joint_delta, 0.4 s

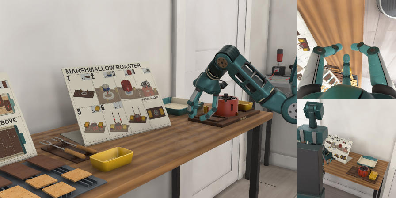R joints -11 3 130 -36 -94 -124, 455 6 106, 31 6 -95, -56 82 -13, 28, tips 0 -22 153, 19 11 152, -20 11 153. Torso joints 726. Base. Camera 91 1180 408, 42 -89 -20, -90 -43 0

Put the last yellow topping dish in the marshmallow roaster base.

R500510511499483488499i500500500m500500500 T462
